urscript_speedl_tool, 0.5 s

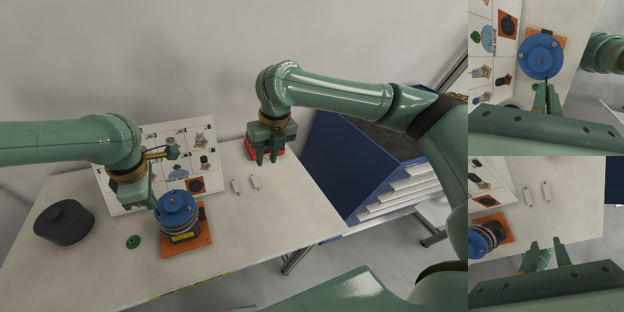R 88 366 340, 0 100 0, 96 0 28, 30. L -202 401 228, 0 100 0, 28 0 -96, 4. Base. Camera 629, 0 72 70, 100 0 0

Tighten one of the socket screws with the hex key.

speedl(in_tool([0.000, 0.000, 0.000, 0.00, 0.00, 0.00]), a=5) # right
rq_move(186) # right
speedl(in_tool([-0.001, 0.001, -0.036, 0.01, 0.01, -0.52]), a=5) # left
rq_move(255) # left
set_base([0.000, 0.000, 0.000])
